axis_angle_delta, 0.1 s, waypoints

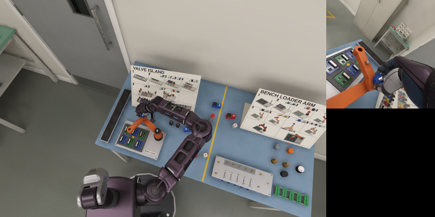R 489 -88 989, 0 0 -100, 31 95 0, 18, tips 9 23 104, 21 52 105, 4 55 106, -8 36 47, -18 35 43. Base. Camera 35 -217 2076, 41 1 -91, -6 -100 -3

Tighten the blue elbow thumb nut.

position: 0.0 0.0 0.0; rotation: 0.04 0.00 -1.00 2.3; gripper: 0.1; thumb: 1.4 3.6 -1.9; index: -0.4 -1.9 -0.9; middle: 0.0 -2.1 -1.1; ring: 0.0 0.0 0.0; little: 0.1 -0.1 0.1
base: 0.0 0.0 0.0
